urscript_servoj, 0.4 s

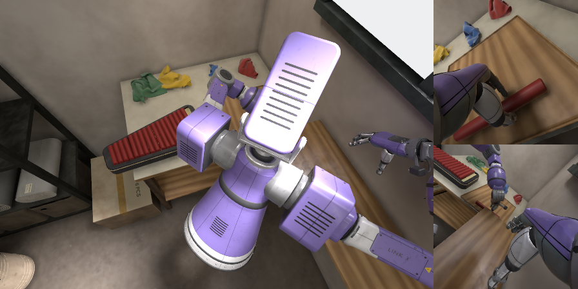R joints 70 93 -16 125 125 -79 -24, 331 -271 372, 0 0 -100, 47 88 0, 96, tips 15 -12 123, 21 106 124, 4 106 125, -13 107 122. L joints 103 31 -111 103 54 -89 141, 469 138 29, -7 -12 -99, -51 -85 14, 24, tips 15 -19 124, 15 -73 126, 6 -44 74, -10 -41 66. Torso joints 454. Base. Camera -229 -63 1006, 41 30 -86, 60 -80 0
servoj([1.2140, 1.6273, -0.2878, 2.1733, 2.1856, -1.3805, -0.4121]) # right
rq_move(0) # right
set_thumb([0.015, -0.012, 0.123]) # right
set_index([0.021, 0.106, 0.124]) # right
set_middle([0.004, 0.106, 0.125]) # right
set_ring([-0.013, 0.107, 0.122]) # right
servoj([1.7911, 0.5407, -1.9416, 1.8042, 0.9410, -1.5453, 2.4606]) # left
rq_move(191) # left
set_thumb([0.015, -0.019, 0.124]) # left
set_index([0.015, -0.073, 0.126]) # left
set_middle([0.006, -0.044, 0.074]) # left
set_ring([-0.010, -0.041, 0.066]) # left
set_torso([0.454])
set_base([0.000, 0.000, 0.0000])

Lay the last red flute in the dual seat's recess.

servoj([1.7870, 0.6008, -1.9516, 1.9025, 0.9141, -1.5672, 2.4964]) # left
rq_move(193) # left
set_thumb([0.015, -0.020, 0.124]) # left
